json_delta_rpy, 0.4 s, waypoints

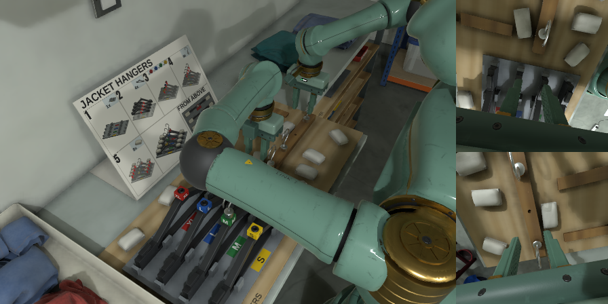R 447 -309 116, 0 1 -100, 100 1 0, 37. L 454 -40 145, -1 1 -100, -100 0 1, 32. Base. Camera 132 580 807, 40 -60 -69, -84 -54 -1

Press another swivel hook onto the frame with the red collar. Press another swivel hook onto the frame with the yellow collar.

{"right": {"position": {"x": 1.5, "y": -51.6, "z": -31.3}, "rotation": {"roll": -0.4, "pitch": -0.2, "yaw": 0.0}}, "left": {"position": {"x": -7.6, "y": -74.9, "z": -44.1}, "rotation": {"roll": -0.3, "pitch": -0.4, "yaw": 0.5}}, "base": {"forward": 0.2, "left": 0.1, "turn_left": 0.0}}
